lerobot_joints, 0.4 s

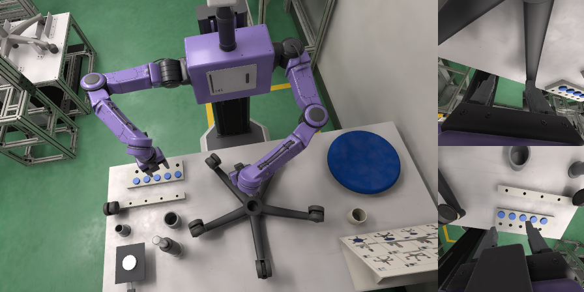R joints 153 80 32 121 -45 -107 51, 412 -352 214, 1 1 -100, 34 -94 -1, 61. L joints 78 11 93 71 -29 -117 -64, 435 -38 118, -53 -16 -83, 28 -96 0, 64. Torso joints 656. Base. Camera 862 -68 1211, -45 -3 -89, 13 99 -9
{"right_j1.pos": 152.9, "right_j2.pos": 79.7, "right_j3.pos": 32.3, "right_j4.pos": 121.0, "right_j5.pos": -44.9, "right_j6.pos": -107.5, "right_j7.pos": 50.5, "right_grip.pos": 65, "left_j1.pos": 78.3, "left_j2.pos": 10.6, "left_j3.pos": 93.1, "left_j4.pos": 70.8, "left_j5.pos": -29.5, "left_j6.pos": -116.5, "left_j7.pos": -64.2, "left_grip.pos": 68, "t1.pos": 656.3, "forward.pos": 0.0, "left.pos": 0.0, "turn_left.pos": 0.0}

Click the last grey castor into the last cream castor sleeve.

{"right_j1.pos": 150.8, "right_j2.pos": 85.1, "right_j3.pos": 33.3, "right_j4.pos": 102.9, "right_j5.pos": -47.6, "right_j6.pos": -113.6, "right_j7.pos": 40.8, "right_grip.pos": 65, "left_j1.pos": 81.3, "left_j2.pos": 15.4, "left_j3.pos": 89.2, "left_j4.pos": 73.9, "left_j5.pos": -19.5, "left_j6.pos": -137.5, "left_j7.pos": -77.7, "left_grip.pos": 68, "t1.pos": 656.2, "forward.pos": 0.0, "left.pos": 0.1, "turn_left.pos": 0.0}
